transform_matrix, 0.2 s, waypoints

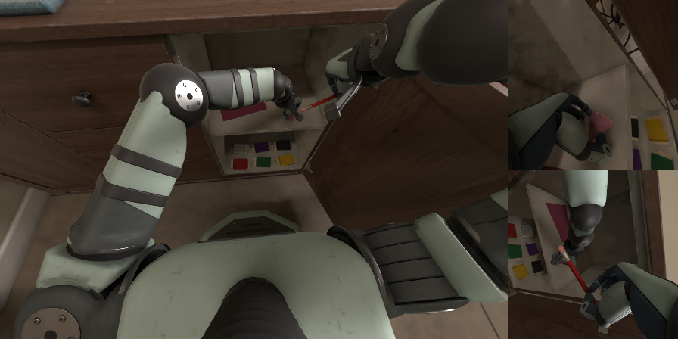R 399 -219 681, 10 -39 -91, 97 26 0, 0, tips 15 30 91, 16 46 92, 5 37 56, -8 35 50. L 552 -184 452, 0 1 -100, -70 71 1, 23, tips 13 -15 90, 13 -63 91, 5 -38 53, -9 -36 48. Camera 113 -7 949, 42 -4 -91, -9 -100 0
right matrix: -0.235 0.966 0.105 0.399 0.882 0.257 -0.395 -0.219 -0.409 0.000 -0.913 0.681; gripper: 0.000; thumb: 0.015 0.030 0.091; index: 0.016 0.046 0.092; middle: 0.005 0.037 0.056; ring: -0.008 0.035 0.050
left matrix: -0.710 -0.704 -0.002 0.552 -0.704 0.710 0.005 -0.184 -0.002 0.005 -1.000 0.452; gripper: 0.023; thumb: 0.013 -0.015 0.090; index: 0.013 -0.063 0.091; middle: 0.005 -0.038 0.053; ring: -0.009 -0.036 0.048

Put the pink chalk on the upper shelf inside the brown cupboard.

right matrix: -0.243 0.964 0.107 0.399 0.879 0.266 -0.396 -0.218 -0.410 -0.002 -0.912 0.681; thumb: 0.015 0.033 0.090; index: 0.016 0.043 0.090; ring: -0.008 0.036 0.048
left matrix: -0.709 -0.706 0.003 0.559 -0.706 0.709 0.003 -0.194 -0.004 0.000 -1.000 0.438; gripper: 0.019; thumb: 0.013 -0.017 0.090; index: 0.014 -0.060 0.091; middle: 0.005 -0.037 0.056; ring: -0.009 -0.035 0.050
